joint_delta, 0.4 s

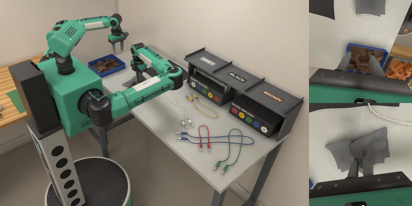R joints 93 9 -92 92 94 -88 82, 535 71 907, -1 0 -100, 2 -100 -1, 12. L joints 98 56 -82 108 99 -103 -39, 542 297 1014, 0 0 -100, -100 3 0, 51. Torso joints 544. Base. Camera -333 -1076 1891, 51 58 -64, 75 -66 0

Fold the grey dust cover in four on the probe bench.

R528499528493529467496495 B500500500
